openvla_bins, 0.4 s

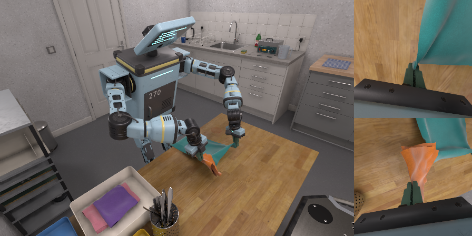R 121 206 992, 28 77 58, 72 -56 40, 2. L 378 168 1227, 20 90 40, -56 -23 80, 3. Base. Camera 1651, -4 -84 -54

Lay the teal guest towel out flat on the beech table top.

150 148 110 129 129 125 8 152 142 112 126 129 126 6 128 128 128
